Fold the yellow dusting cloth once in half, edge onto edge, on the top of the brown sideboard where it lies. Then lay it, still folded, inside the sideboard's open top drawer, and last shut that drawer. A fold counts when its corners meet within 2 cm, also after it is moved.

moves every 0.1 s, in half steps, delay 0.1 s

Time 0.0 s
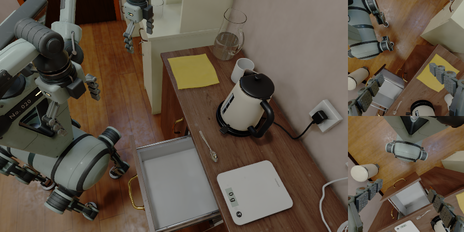C558 R448627328500600500547500588116e400580259 L479638417500600500547500588116e417593472

hold
R500504500 L500504500
R500518500e500518500 L500518500e500518500
R500534500e500536500 L500534500e500536500
R500546500e500544500 L500546500e500544500
R500552500e503544498 L500552500e501546502
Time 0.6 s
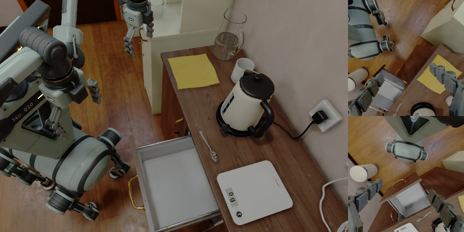C558 R448633328500600500547500588116e400584259 L479644417500600500547500588116e417597472

R500550500e503544498 L500550500e501544502
R500540500e500540500 L500540500e500540500
R500538500e498538501 L500538500e500540500
R500538500e498540501 L500538500e500540500
R500536500e498540501 L500536500e499540498
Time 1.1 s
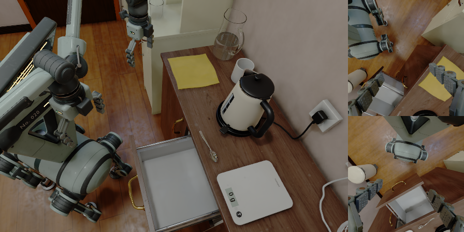C558 R448645328500600500547500588116e401595258 L479656417500600500547500588116e417609473

R500524500e498536504 L500526500e499534496
R500510500
hold
hold
hold
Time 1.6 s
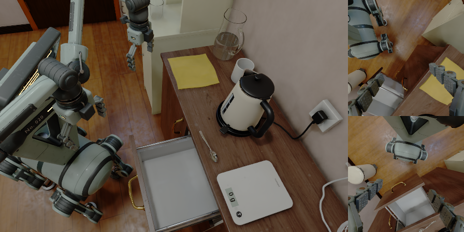C558 R448649328500600500547500588116e400602259 L479660417500600500547500588116e417616472

hold
L514504513500492500460
L533508526500484500460
L549514539498478501460
L560516548497472499500
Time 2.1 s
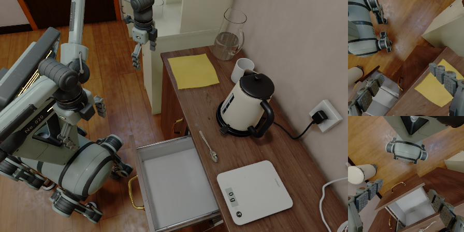C558 R448650328500600500547500588116e400602259 L484662421500600500539500592116e418616472

L566518554499468498500
L568518555499466498460e523492491
L569516554499466498460
L569516554499466498460
L569518554500466500460
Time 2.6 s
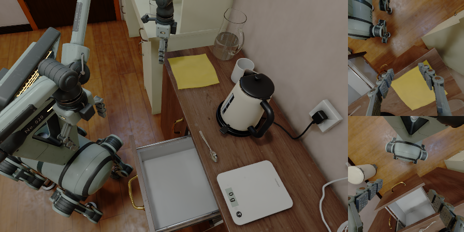C558 R448650328500600500547500588116e400602259 L503666435500600497510503599062e425616471

L569518557502466499500
L570518556501466497500
L569520554499468498500e545504491
L565534552499476498500e546510492
L558544545501486497500
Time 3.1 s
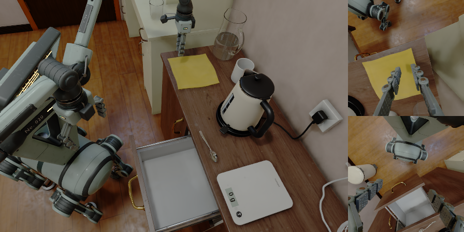C558 R448650328500600500547500588116e400602259 L522672450500600495479505598030e437617469

L543542534
L529530521
L515516511
hold
hold
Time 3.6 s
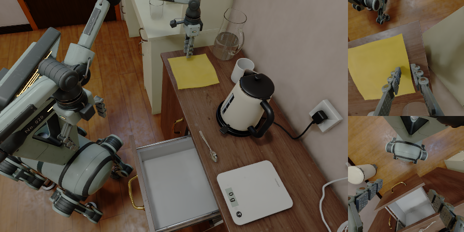C558 R448650328500600500547500588116e400602259 L530680457501600495475505597030e445622469

hold
hold
hold
L500504500500498500500
L500510500
L501512502
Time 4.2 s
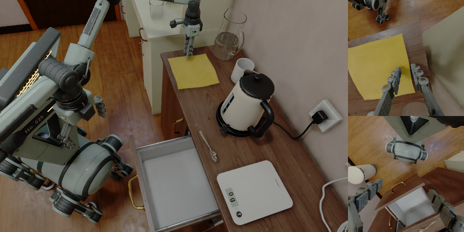C558 R448650328500600500547500588116e400602259 L530681457501600496474504597030e445622470

L501512502
L500510500
L500510500
L500510500
L500512500
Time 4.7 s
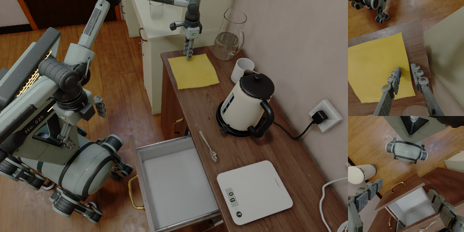C558 R448650328500600500547500588116e400602259 L530684457501600496474505597030e445623470

L500512500
L500512500
L500514500
L500518500
L501500502
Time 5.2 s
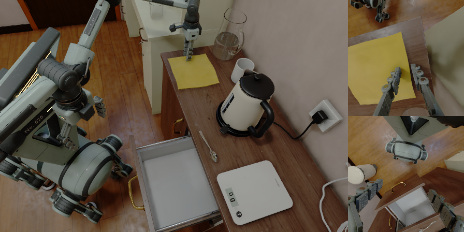C558 R448650328500600500547500588116e400602259 L530685457502600495474505596030e445624471

hold
hold
hold
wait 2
L498502501501500502470
hold
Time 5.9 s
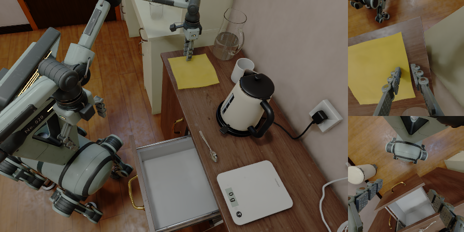C558 R448650328500600500547500588116e400602259 L530685457501600496474505597030e445624471

hold
hold
hold
L500502500
hold
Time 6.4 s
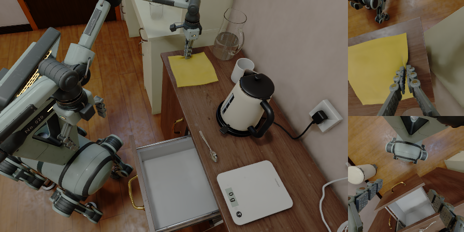C558 R448650328500600500547500588116e400602259 L530685457501600496474504597004e445624471

hold
L501490494
L504470485506500501500
L508452470509500503500
L513438449512500504500
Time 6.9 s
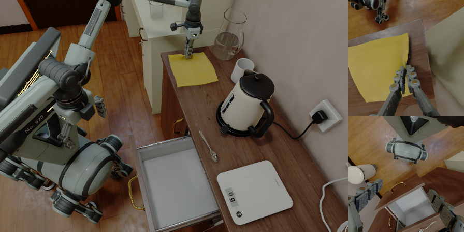C558 R448650328500600500547500588116e400602259 L531681455500600499474501597004e446622469

L518444431514500503500e531448442
L521460417514500503500e536448433
L522482409515500504500e544454426
L523504406519500506500e552472427
L519524416523500506500e558498443
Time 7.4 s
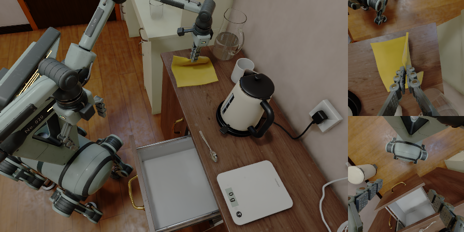C558 R448650328500600500547500588116e400602259 L536671434496599514474486596004e456609453

L515540434523500506500e555512457
L510546454518500505500e546514465
L506542474515500504500e536516478
L504530488511500502500e523516491
L502514496
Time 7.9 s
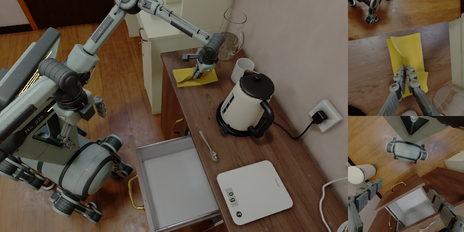C558 R448650328500600500547500588116e400602259 L539681420491594532476466591004e469611440

L500504500
hold
hold
L500500500500500500526
hold
hold
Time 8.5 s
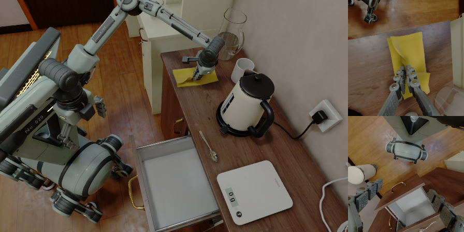C558 R448650328500600500547500588116e400602259 L539682419491594533475466591004e471612440

hold
hold
hold
hold
hold
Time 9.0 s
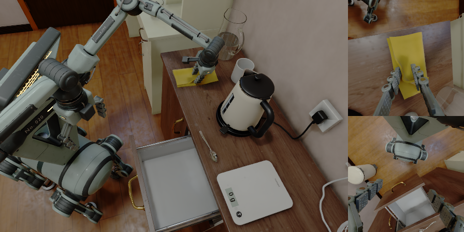C558 R448650328500600500547500588116e400602259 L539682419491594533475466591030e471612440

L502492496500500500512
L504476488497500499500
L504474485492500498500
L504486495482500495500
L503498505478500493500
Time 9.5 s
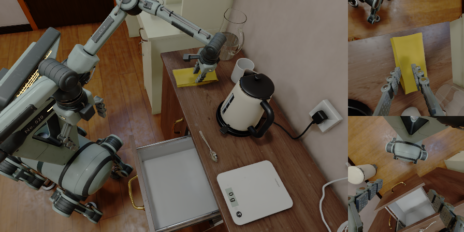C558 R448650328500600500547500588116e400602259 L540678417492595530475469592032e470611439

L503500508475502493500
L503498505478502493500
L502500503482500495500
L501500502489500498500
hold
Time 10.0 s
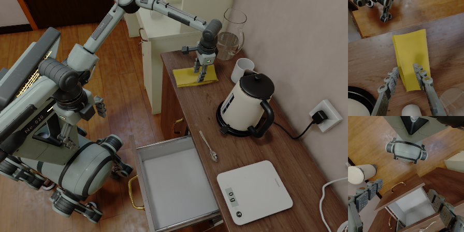C558 R448650328500600500547500588116e400602259 L540678418498600509475491596042e466616451

L500500500
hold
hold
L500514500500498500500
L503526501
L503530501502498499500
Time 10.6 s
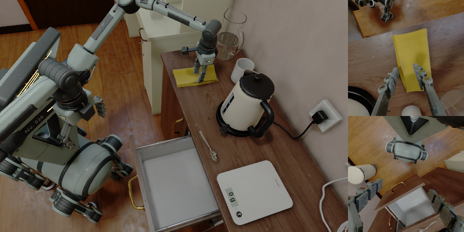C558 R448650328500600500547500588116e400602259 L541680419498600508474491596042e466617452

L500526500
L500524500
L500524500
L500516500
L499514503499500503493
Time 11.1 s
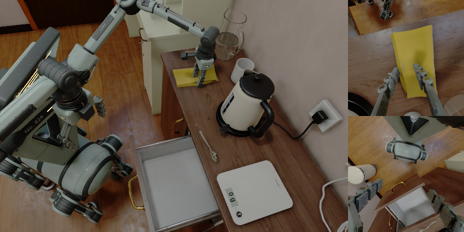C558 R448649328500600500547500588116e400602259 L541685418499600509474491596042e467619453

L499514506
L498512508501500502490
L497512509
L498514508498500501490
L498514508
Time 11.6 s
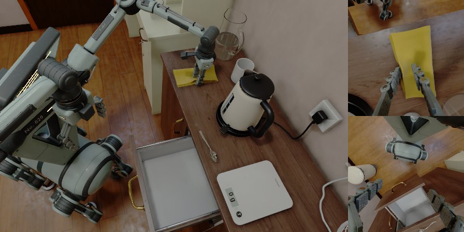C558 R448650328500600500547500588116e400602259 L541685419498600509474490596031e467619453

L498514508498500501490
L498514508
L498514508498500501490
L497514509
L497514509501500502492
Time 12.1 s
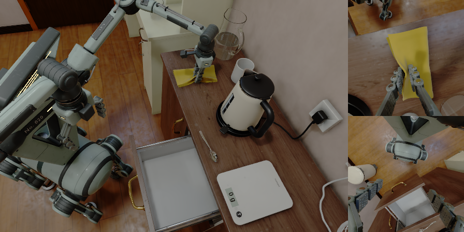C558 R448650328500600500547500588116e400602259 L540685421498600509474491596015e466620455

L497514509501500502494
L498510508
L498494508
L498476508
L499462506
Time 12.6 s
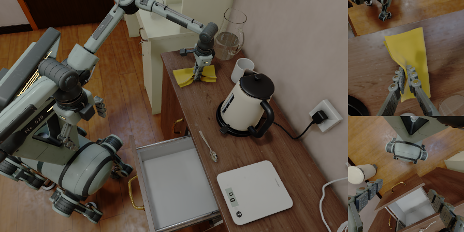C558 R448650328500600500547500588116e400602259 L539684423498600509474491596007e465620456

L499458503
L499476503
hold
L500500500
hold
hold
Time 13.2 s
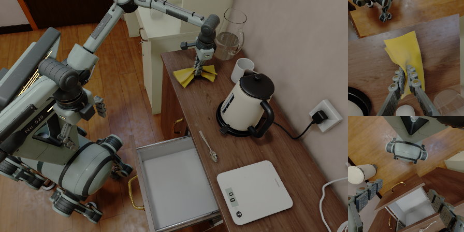C558 R448650328500600500547500588116e400602259 L539677424498600509474491596007e464618455

L500496500
L498476504492500498500
L495452506485500496500
L484428499488500496500
L473416485492500498500
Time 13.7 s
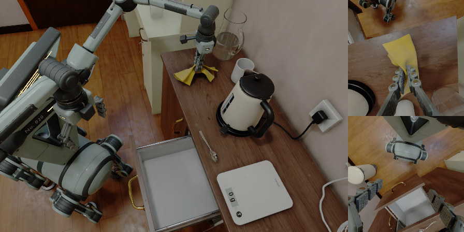C558 R448650328500600500547500588116e400602259 L538670425500600502474498596007e462619457

L457432459494498499500e472472498
L443458439494498499500e470476502
L438482424493500497500e471486508
L437498417492498498500e475494510
L436504415490498500500e479494508
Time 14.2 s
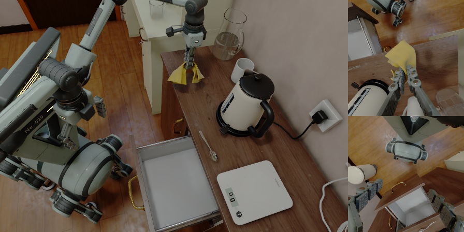C558 R448650328500600500547500588116e400602259 L524657410502600496473504596007e454613458

L436504415489498498500
L437504412489498498500
L440508410489500498500
L451512405487500499500
L468516401486498497500
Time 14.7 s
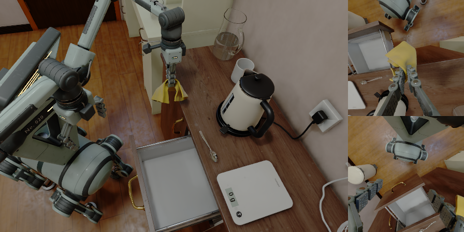C558 R448650328500600500547500588116e400602259 L507658386505599487472513595007e449610458

L487524397485498496500e527490472
L500530395483500497500e543500470
L515534399483500497500e555510467
L525534400482500495500e557512463
L528534400482500495500e559514462
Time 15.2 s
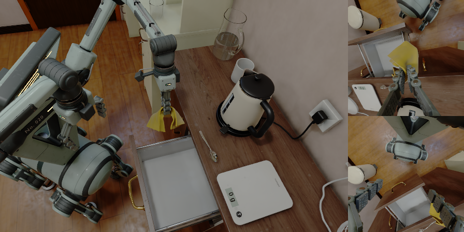C558 R448650328500600500547500588116e400602259 L506664362508597477472524593007e457607449

L528534400482500495500e558516457
L530536399482500495500e556520454
L531536401482500495500e556524451
L531534401481500494500e557530453
L529536402481500494500e557538453
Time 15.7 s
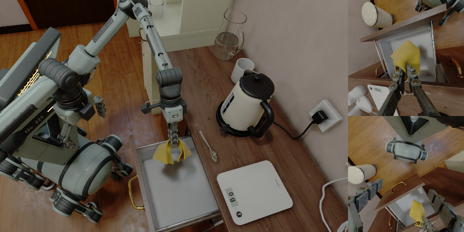C558 R448650328500600500547500588116e400602259 L514674332511592462473539588007e473611435

L528542403484500494500e554538448
L527550409485500496500
L523566421485500496500
L520582437489500495500
L514596456493500497500
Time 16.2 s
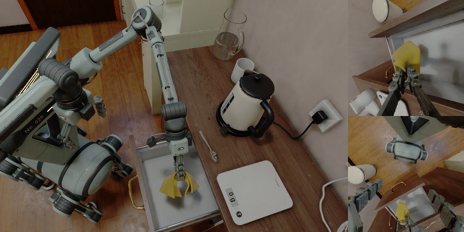C558 R448650328500600500547500588116e400602259 L520688308515586451475551582007e485619419

L509602472e530540467
L507602483e533554477
L506598488e532558483
L501584497e522546490
L495570511500500500500e512528496
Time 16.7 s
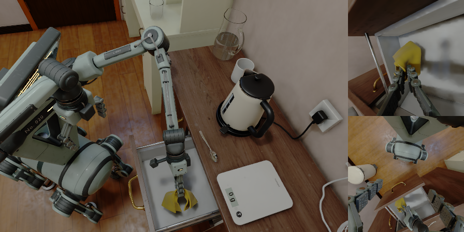C558 R448650328500600500547500588116e400602259 L522715301515585450475552582007e494630409

L492558527506500501500e506518505
L489550540509500503500
L484544547509500503500
L483540553509500503500
L484536555509500503500
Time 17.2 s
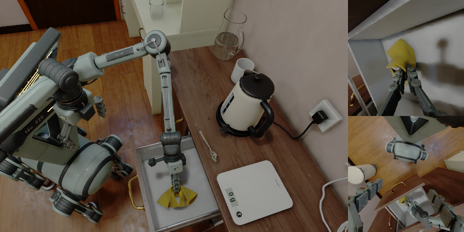C558 R448650328500600500547500588116e400603259 L519730311513588455474547585007e495635411

L483532556509500503500
L484526550509500503500
L487520541508500502500
L493512522
L497504507
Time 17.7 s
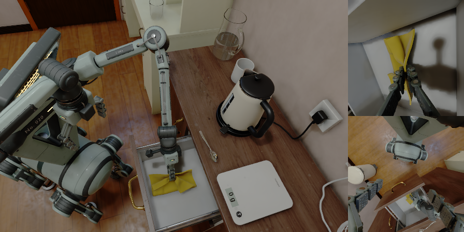C558 R448650328500600500547500588116e400603259 L515736323512592462473540588007e494635418

L500500500501500502500
L500500500
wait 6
L500500500500500500521
hold
hold
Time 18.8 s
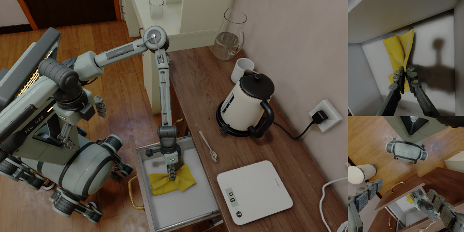C558 R448650328500600500547500588116e400603259 L515737324511592462473539588007e494635418

hold
hold
hold
hold
hold
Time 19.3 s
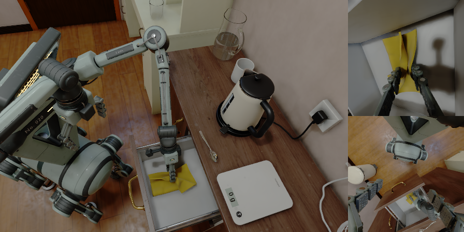C558 R448650328500600500547500588116e400603259 L515737324511592462473539588028e494635418

L498496501
L496480508
L495462513
L496446512503500501500
L496444508506500501500
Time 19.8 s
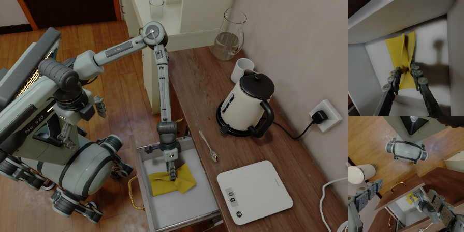C558 R448650328500600500547500588116e400603259 L514731326511592463473539588028e493634421

L498450504506500501500
L499464503504500502500
L500482500
hold
hold
